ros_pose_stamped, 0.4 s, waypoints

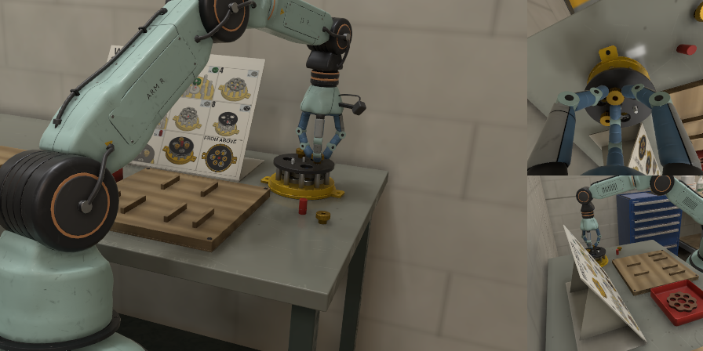R 469 -392 89, 0 0 -100, -34 94 0, 24, tips 0 -20 147, 17 10 147, -17 10 146. Base. Camera -703 -244 409, 95 -3 -31, -1 -100 6
pose: {position: {x: 0.4688, y: -0.3919, z: 0.0889}, orientation: {x: -0.171, y: 0.985, z: -0.001, w: 0.001}}
gripper: {position: 0.0235}
thumb: {thumb_x: 0.0000, thumb_y: -0.0195, thumb_z: 0.1466}
index: {index_x: 0.0172, index_y: 0.0095, index_z: 0.1467}
middle: {middle_x: -0.0173, middle_y: 0.0103, middle_z: 0.1465}
base: {forward: 0.0000, left: 0.0000, turn_left: 0.000}

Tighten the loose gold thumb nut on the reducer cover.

pose: {position: {x: 0.4678, y: -0.3916, z: 0.0893}, orientation: {x: 0.298, y: 0.955, z: -0.001, w: 0.000}}
gripper: {position: 0.0077}
thumb: {thumb_x: 0.0000, thumb_y: -0.0091, thumb_z: 0.1411}
index: {index_x: 0.0022, index_y: 0.0019, index_z: 0.1384}
middle: {middle_x: -0.0037, middle_y: 0.0011, middle_z: 0.1389}
base: {forward: -0.0001, left: -0.0001, turn_left: 0.000}
